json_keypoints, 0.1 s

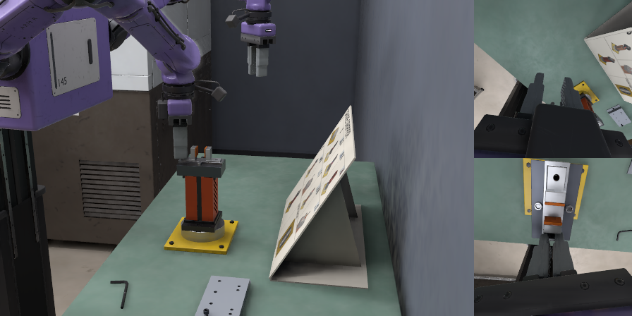R 373 -1 203, 0 0 -100, 39 -92 0, 9. L 458 338 331, 0 0 -100, 72 -69 0, 28. Base. Camera 838 -1147 593, -27 91 -31, 96 28 0
{"right": {"points": [373.0, -1.0, 323.5, 367.2, 12.2, 203.5, 378.4, -14.1, 203.4]}, "left": {"points": [458.6, 337.9, 451.3, 475.8, 321.0, 331.3, 441.0, 354.2, 331.3]}, "base": [0.0, 0.0, 0.000]}

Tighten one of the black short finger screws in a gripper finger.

{"right": {"points": [372.8, 5.2, 323.3, 374.1, 15.3, 203.3, 371.1, -4.7, 203.3]}, "left": {"points": [458.9, 338.2, 451.1, 476.0, 321.2, 331.1, 441.3, 354.4, 331.1]}, "base": [0.1, 0.0, 0.000]}
